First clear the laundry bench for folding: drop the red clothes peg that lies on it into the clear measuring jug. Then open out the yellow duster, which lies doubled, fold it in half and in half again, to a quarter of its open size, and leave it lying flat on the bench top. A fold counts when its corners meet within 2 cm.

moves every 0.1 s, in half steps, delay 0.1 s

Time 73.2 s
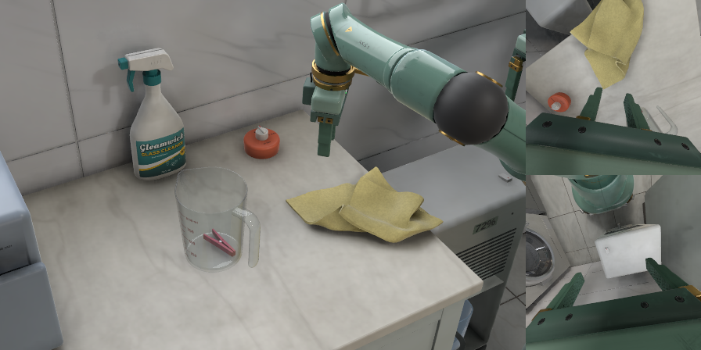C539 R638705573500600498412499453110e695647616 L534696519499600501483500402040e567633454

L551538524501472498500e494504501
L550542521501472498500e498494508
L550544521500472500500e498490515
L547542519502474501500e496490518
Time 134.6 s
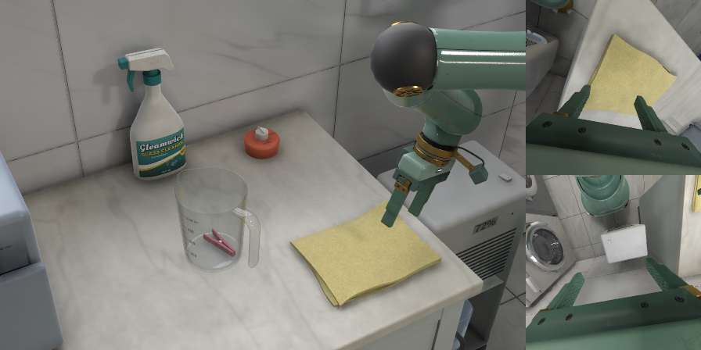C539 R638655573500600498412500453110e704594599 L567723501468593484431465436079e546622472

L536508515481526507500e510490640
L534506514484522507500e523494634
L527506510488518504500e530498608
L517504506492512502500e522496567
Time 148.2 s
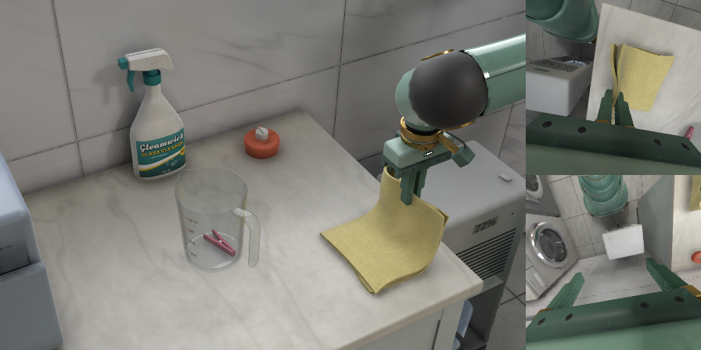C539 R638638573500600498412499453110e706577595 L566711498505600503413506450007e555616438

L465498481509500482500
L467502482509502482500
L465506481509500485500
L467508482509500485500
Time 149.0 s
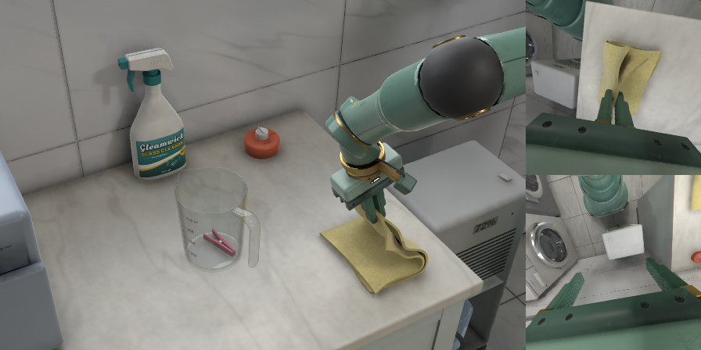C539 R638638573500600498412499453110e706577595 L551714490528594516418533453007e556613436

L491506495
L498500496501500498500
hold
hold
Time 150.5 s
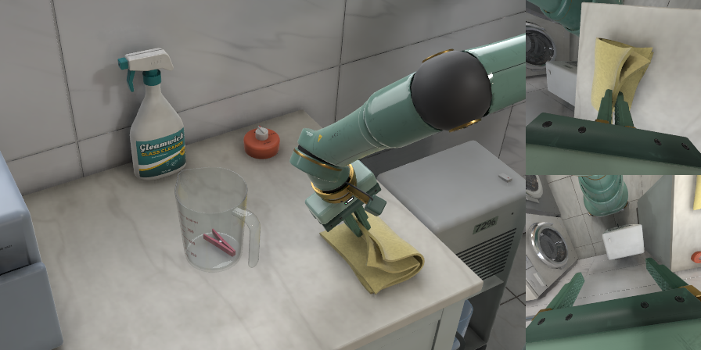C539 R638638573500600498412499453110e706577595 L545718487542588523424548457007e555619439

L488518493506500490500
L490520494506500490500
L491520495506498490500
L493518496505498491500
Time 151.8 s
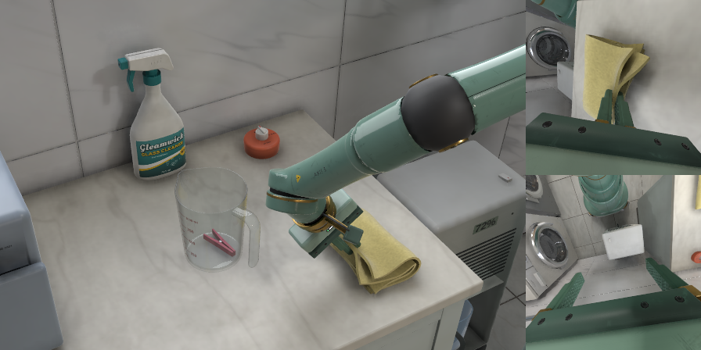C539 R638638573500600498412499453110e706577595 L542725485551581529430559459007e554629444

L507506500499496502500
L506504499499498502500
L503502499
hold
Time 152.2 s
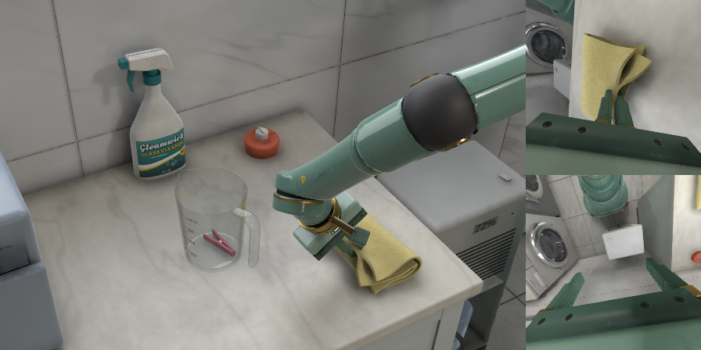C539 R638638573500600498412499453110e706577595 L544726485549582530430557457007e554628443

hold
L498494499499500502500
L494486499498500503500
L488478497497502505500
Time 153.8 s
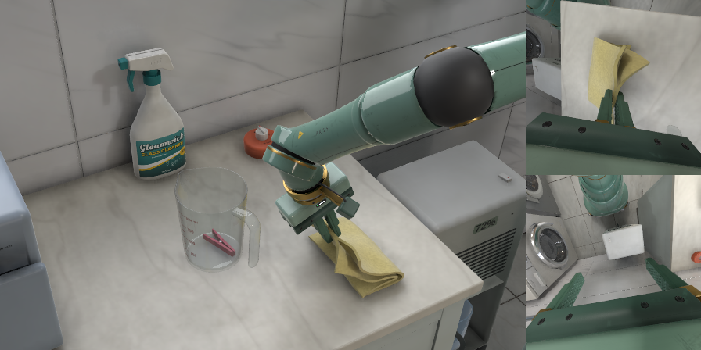C539 R638638573500600498412499453110e706577595 L532714480534592519420539454007e555616438

hold
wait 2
L508490502499500502500
L515480507
L521474511498500503500
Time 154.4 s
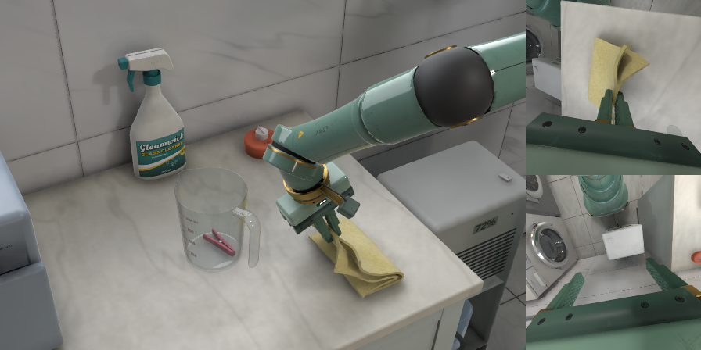C539 R638638573500600498412499453110e706577595 L533713480533592519420538454007e555616438

L528470515
L532476517498500503500
L533486518
L535494519
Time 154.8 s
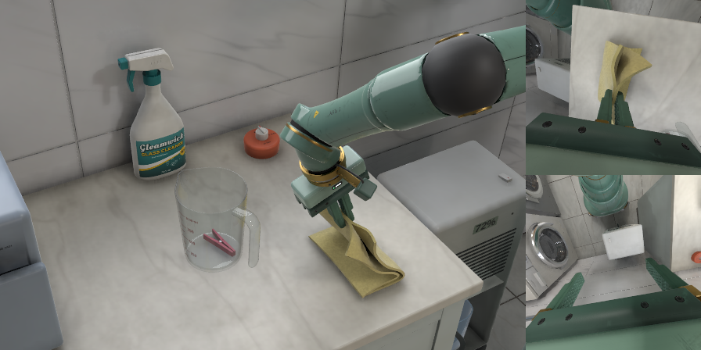C539 R638638573500600498412499453110e706577595 L540707484531594517419535454007e557609435

L538498519
L538500519
L540502520
L541504521
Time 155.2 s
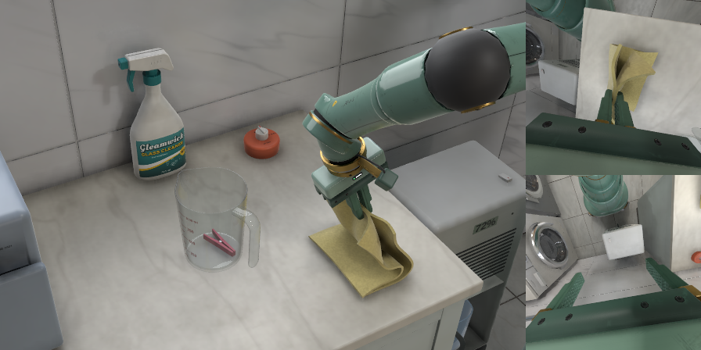C539 R638638573501600498412499453110e706577595 L548707488531594517419535453007e557608435

L543504522
L533504518
L525504513
L515504507
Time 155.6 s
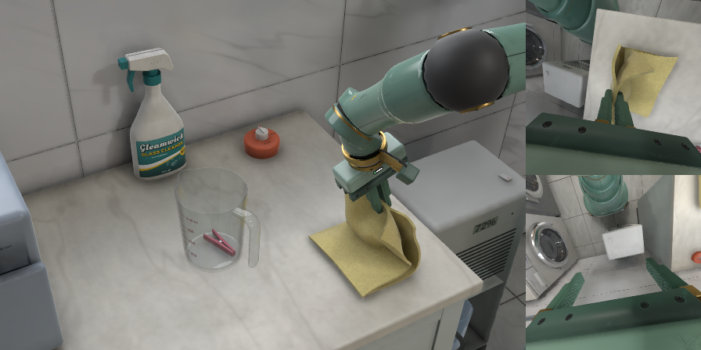C539 R638638573500600498412499453110e706577595 L556708492531594517419535454007e557609435

hold
hold
L500498500
hold
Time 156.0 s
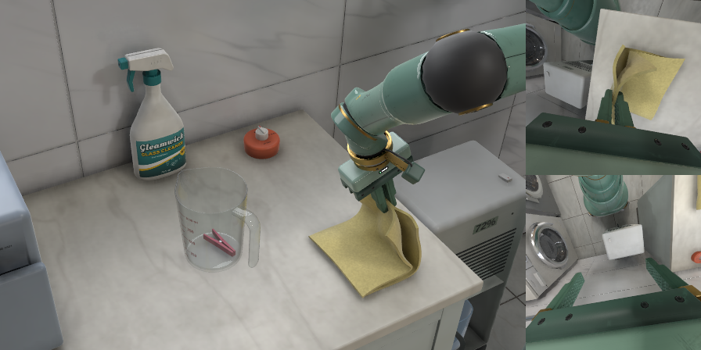C539 R638638573500600498412499453110e706577595 L557709493531594517419535454007e556609435

hold
hold
hold
hold
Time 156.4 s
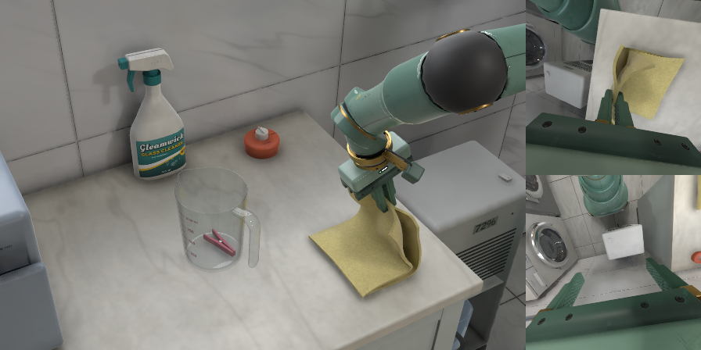C539 R638638573500600498412499453110e706577595 L557709493531594517419535454007e556609435

hold
hold
hold
hold
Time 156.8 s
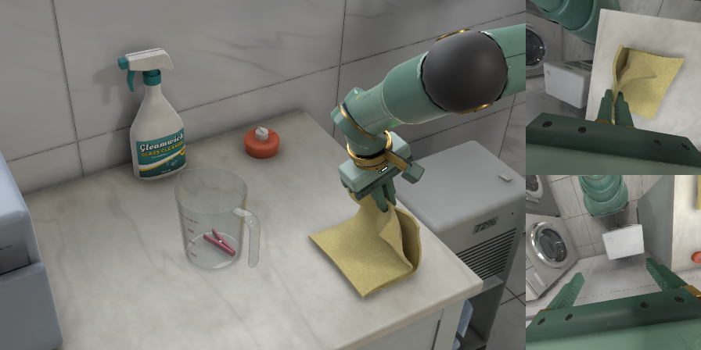C539 R638638573500600498412499453110e706577595 L557709493531594517419535454007e556609435

hold
hold
hold
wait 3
L506498506499498502500
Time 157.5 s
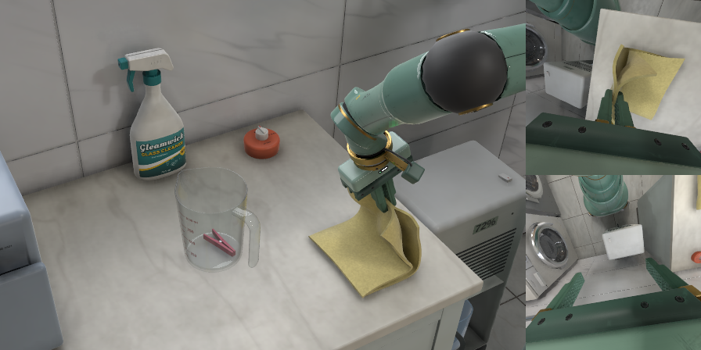C539 R638638573500600498412499453110e706577595 L557709493531594517419535454007e556609435

L510498513499494502500
L515496521500490504500
L518494528500490504500
L519496530498488503500
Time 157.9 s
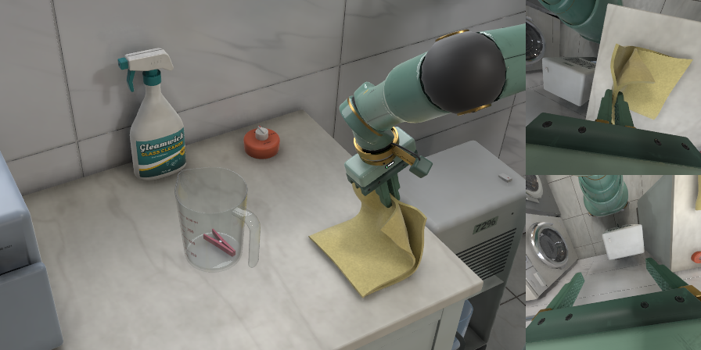C539 R638638573500600498412499453110e706577595 L560708498528594518421533448007e556610436

L516498531498488503500
L513498532497488505500
L513498532497486505500
L512498533497484505500
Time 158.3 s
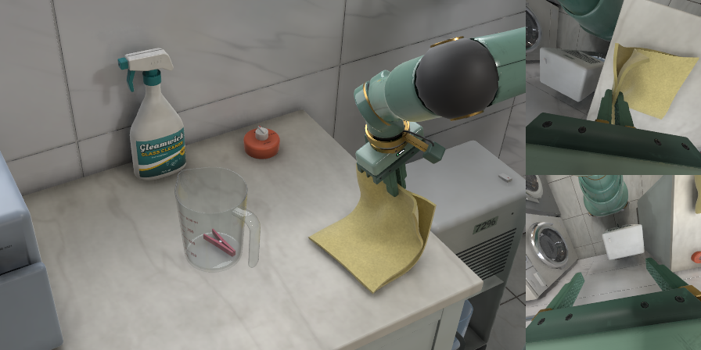C539 R638638573500600498412499453110e706577595 L563708505523596518425529440007e555614438

L511498532495484504500
L508498533494486506500
L508498533496486507500
L507500528497488505500
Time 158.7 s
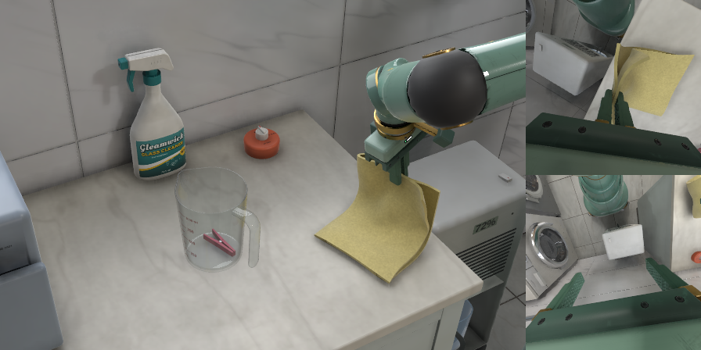C539 R638638573500600498412499453110e706577595 L565708512518597517431525432007e554618440

L502498520498490503500
L501498510
hold
hold
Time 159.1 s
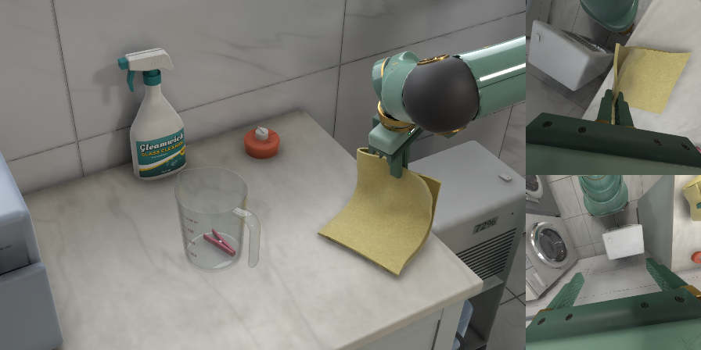C539 R638638573500600498412499453110e706577595 L565708515515598517434522428007e553622442

hold
hold
hold
hold
hold
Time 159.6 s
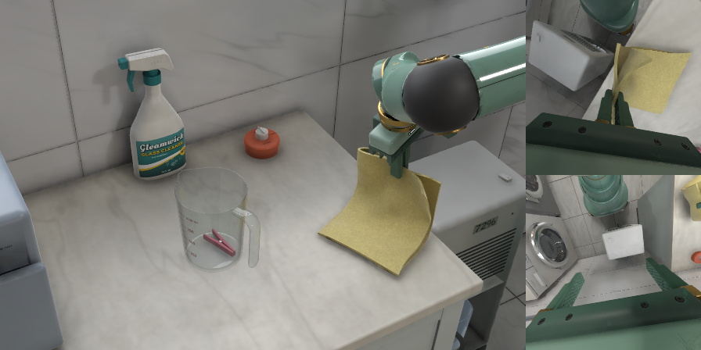C539 R638638573500600498412499453110e706577595 L565708515515597517434522428007e553622442

hold
Le503510495
hold
Le505514496
L499498502
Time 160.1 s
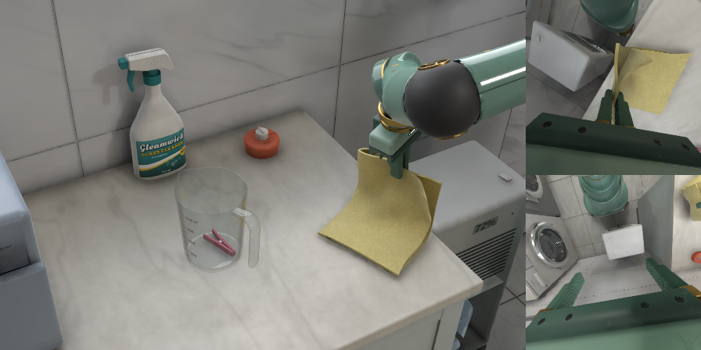C539 R638638573500600498412499453110e706577595 L565708515515597517434522428007e554624442

Le506518494
Le508524491
Le511528490
Le513534490
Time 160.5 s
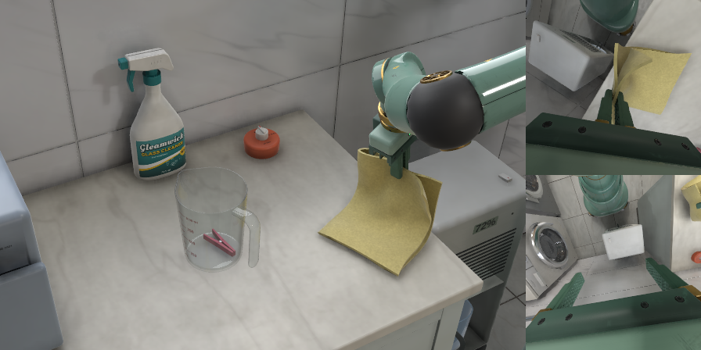C539 R638638573500600498412499453110e706577595 L565708515515597517434522428007e556628440

Le517542487
Le526558485
Le530564486
Le535570489
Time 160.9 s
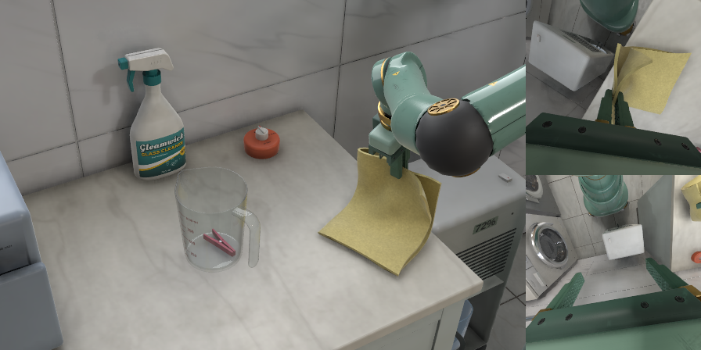C539 R638638573500600498412499453110e706577595 L565708515515597517434523428007e561639436

Le535564493
L502498497502498497500
L502498492506496494500e518512483
L502498485511494490500
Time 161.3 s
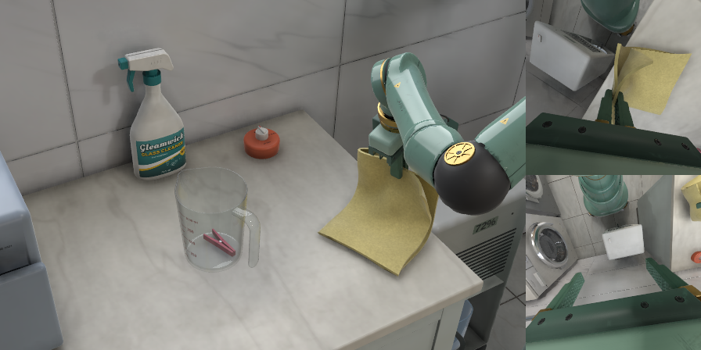C539 R638637573500600498412499453110e706577595 L565708515516597518436525428007e567648433

L500498481515494488500
L495500481512496488500
L489502479511496490500
L484504476510498492500
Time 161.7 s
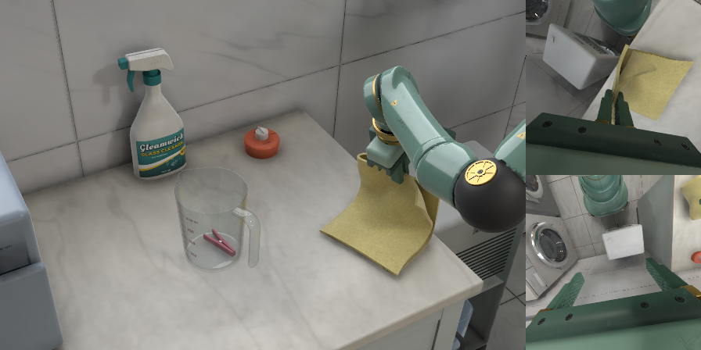C539 R638637573500600498412499453110e706577595 L564707511524593528441537428007e573650427

L479508473510500492500
L476512471510500492500
L473514472509500494500
L475516473509500494500
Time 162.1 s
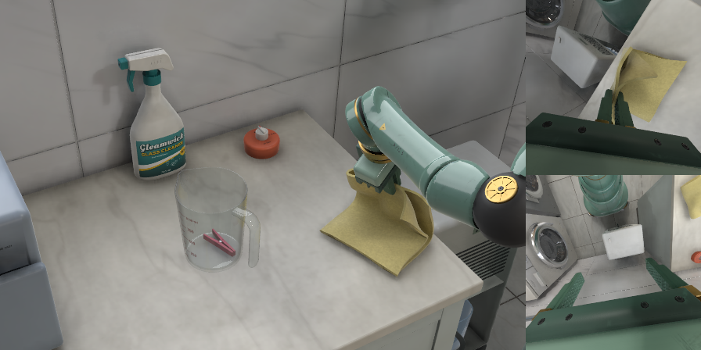C539 R638638573500600498412499453110e706577595 L559709504529589535444546431007e578652423

L476516474510500492500
L478516475511500490500
L480518476511500490500
L483522478512500488500
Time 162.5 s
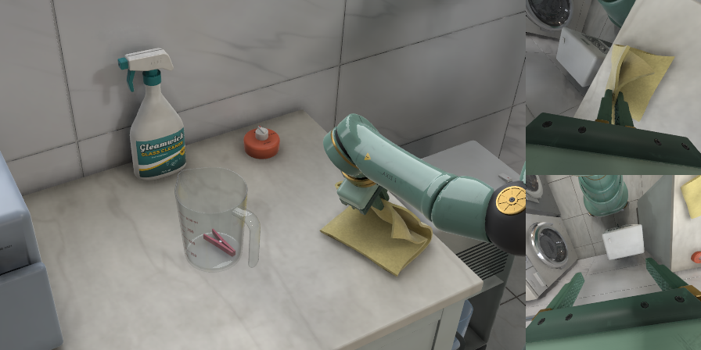C539 R638638573500600498412499453110e706577595 L554713499535584542447555435007e580655423

L484524481515500488500
L483524482515498488500e508526517
L486524484515498488500e509532524
L490524487515500488500e505528526
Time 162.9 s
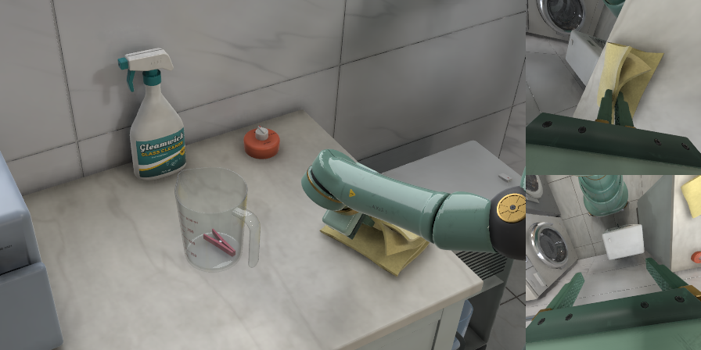C539 R638637573500600498412499453110e706577595 L550718494542575551453566441007e582660427

L493522489515500488500
L494516491511500490500
L496512495509500494500
hold
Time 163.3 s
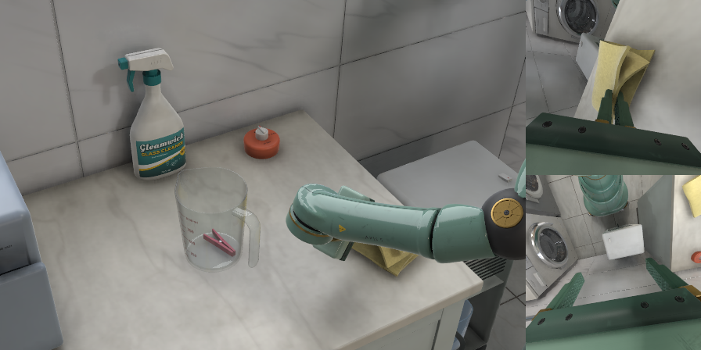C539 R638638573500600498412499453110e706577595 L548722492548566558459575449007e581663432

hold
hold
hold
hold
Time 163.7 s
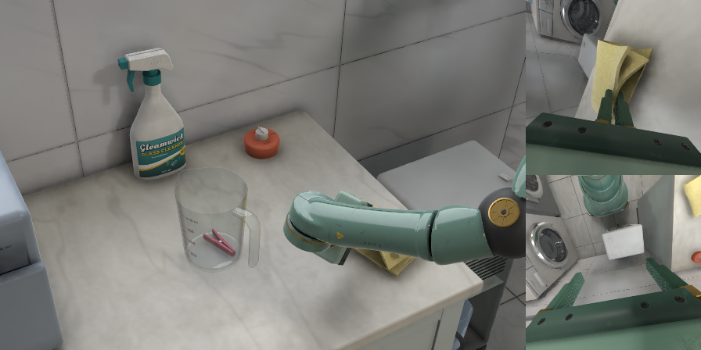C539 R638638573500600498412499453110e706577595 L548723491548565559459576450007e581664432

L498502499501500498500
L499504497502500497500
L498506496505500496500
L498508496508500495500
L498510496509500494500
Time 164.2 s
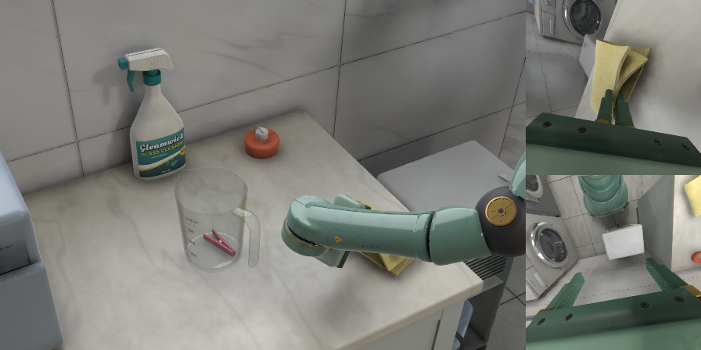C539 R638638573500600498412499453110e706577595 L547724491550562560461578452007e580665434

L498508496507500493500
L499508494506500494500
L497510493506500494500
L498508496505500496500
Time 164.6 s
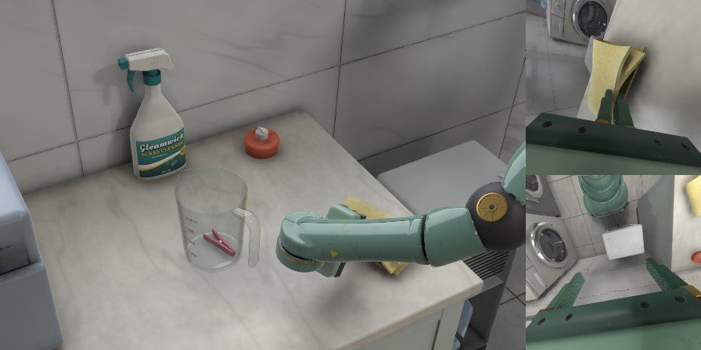C539 R638638573500600498412499453110e706577595 L546726490553556564465583456007e578666439

L498504499504500498500
hold
hold
hold
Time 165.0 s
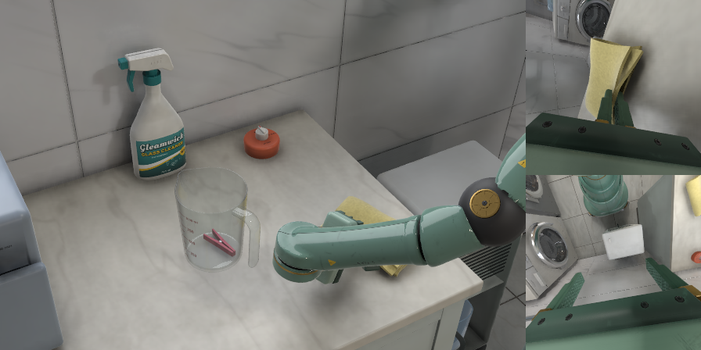C539 R638638573500600498412499453110e706577595 L546727489554554565466584458007e577666440

L502500501
L505500503
L507500504
L504500505
L502500504
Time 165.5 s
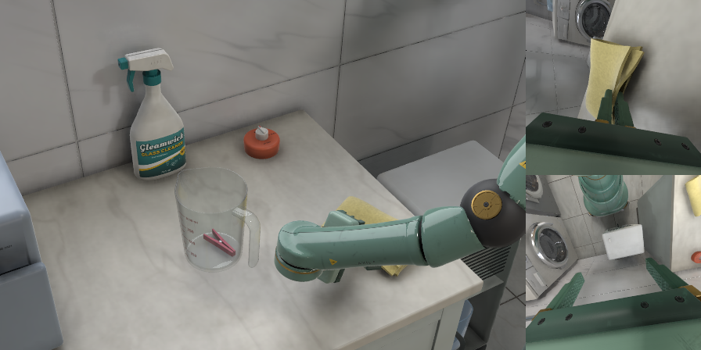C539 R638638573500600498412499453110e706577595 L547727490554554565466584458007e578667440

L503500502500500500504
hold
L502498501500500500504
L502496501
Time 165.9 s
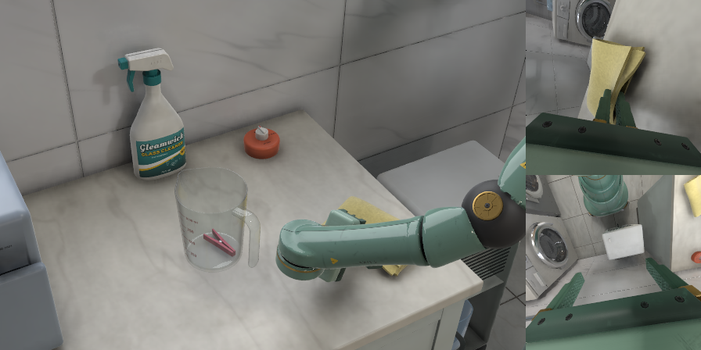C539 R638638573500600498412499453110e706577595 L547727490554554565466584458015e578667440

L502496501
hold
hold
hold
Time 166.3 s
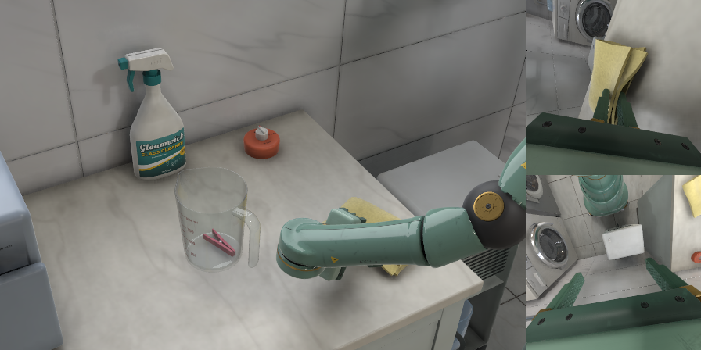C539 R638638573500600498412499453110e706577595 L547727491554554565466584458015e579667439

L500498500500500500494
hold
L501500498
hold
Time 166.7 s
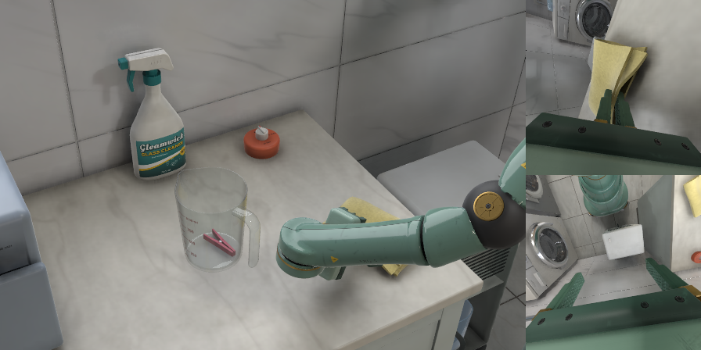C539 R638638573500600498412499453110e706577595 L547727491554554565466584458009e579667439

hold
L500500500500500500495
hold
hold
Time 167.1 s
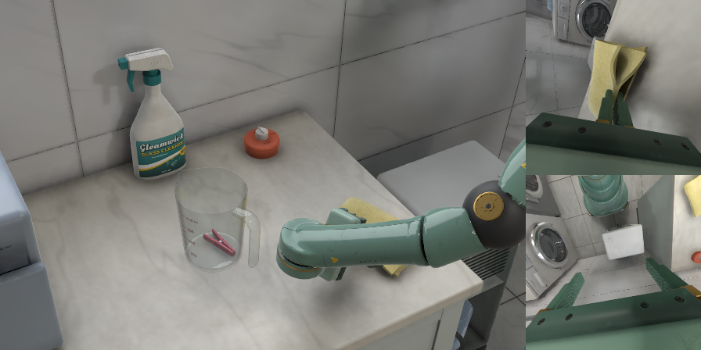C539 R638638573500600498412499453110e706577595 L547727491554554565466584458006e579667439

hold
hold
L500496500
L502490501
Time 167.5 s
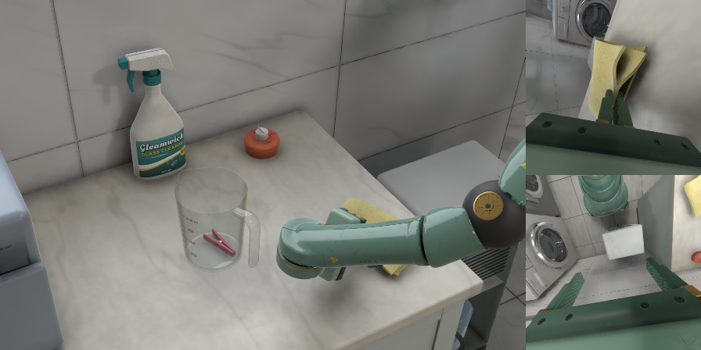C539 R638638573500600498412499453110e706577595 L547727491554554565466584458006e579667439

L503484502
L504482505499500502500
L506482506496500502500
L507484507496500502500
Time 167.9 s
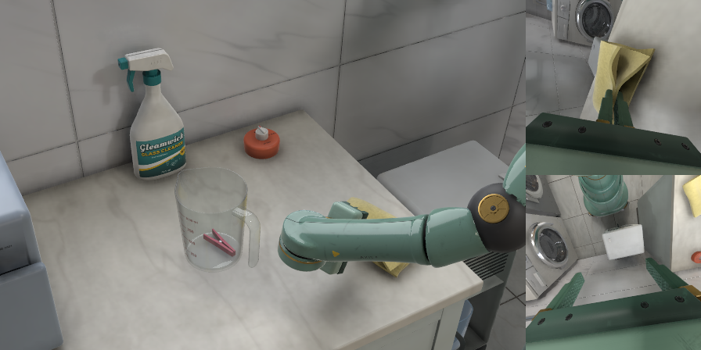C539 R638638573500600498412499453110e706577595 L548723492553556564465583456005e580665435

L507492507
L506500506
L505510503503500499500
L502516501504500498500
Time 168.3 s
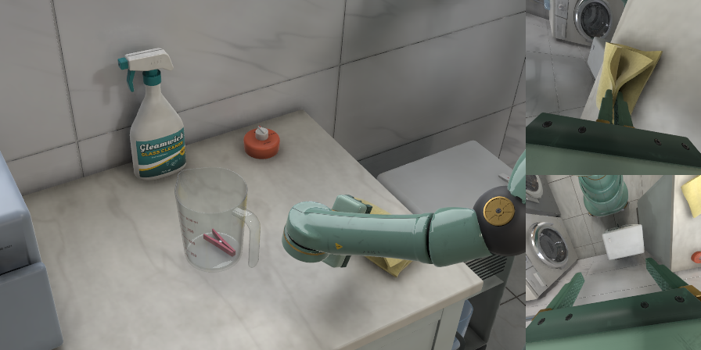C539 R638638573500600498412499453110e706577595 L549723493553556564465583456005e581665435

L500516500504500498500
L498514499504500498500
L499512497
L499506497
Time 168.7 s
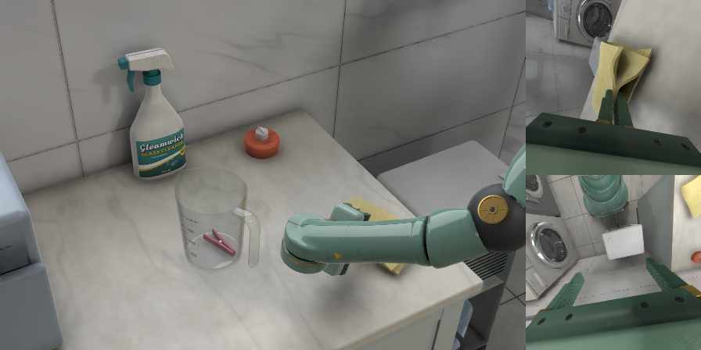C539 R638638573500600498412499453110e706577595 L549726493554553565467585458005e580667438

hold
L500502500
hold
L500500500
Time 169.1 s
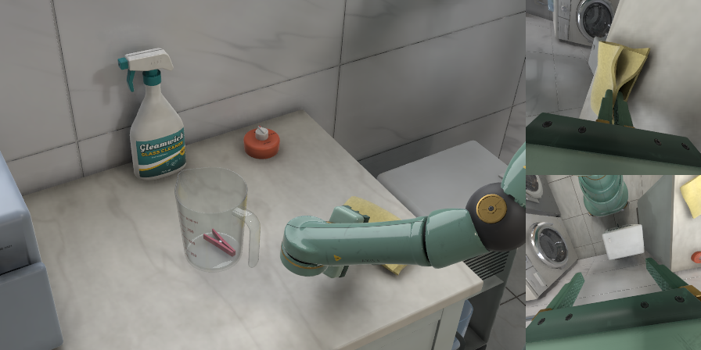C539 R638638573500600498412499453110e706577595 L549727492554553565467585458005e580667439

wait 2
L499500497
L498500496
L496500495
L495502492
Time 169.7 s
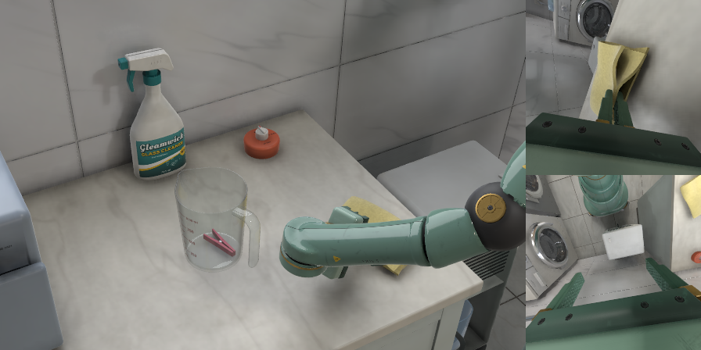C539 R638638573500600498412499453110e706577595 L548727492554553565467585458006e579667439

L495502492
L495500492
L496498495
L498500496
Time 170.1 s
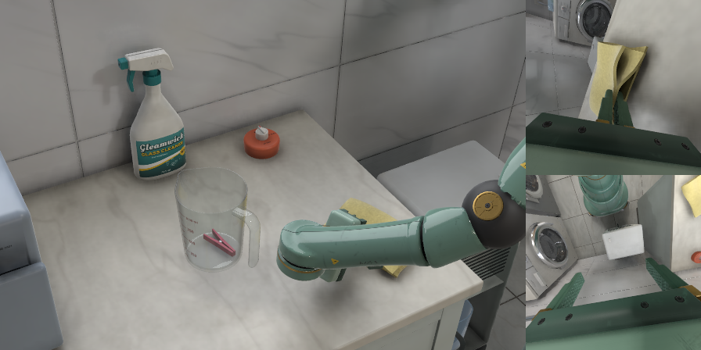C539 R638638573500600498412499453110e706577595 L547727490554553565467585458006e578667440

L499500497
hold
hold
L500498500500500500514
L500496500500500500510
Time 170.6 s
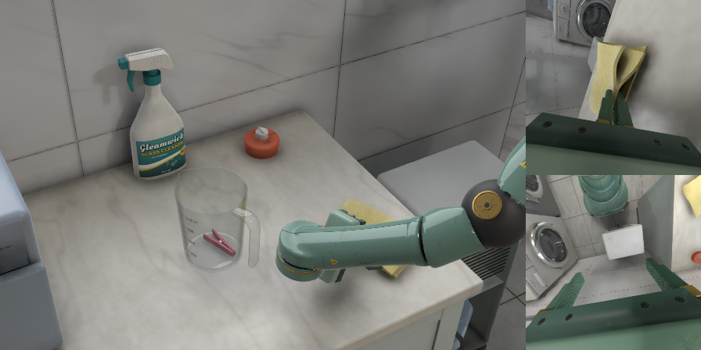C539 R638638573500600498412499453110e706577595 L547727490554553565467585458006e578667440

L500494500
L500494500500500500513
L498496499
L496498495
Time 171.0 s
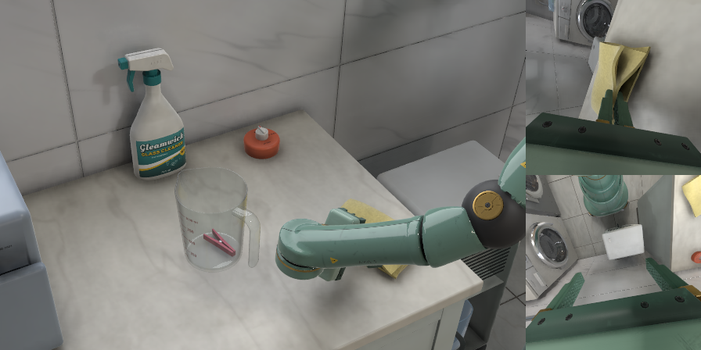C539 R638638573500600498412499453110e706577595 L547726490554553565467585458019e578666439

L492498490
L488498485
L485498482499500502500
L484500481496500502500
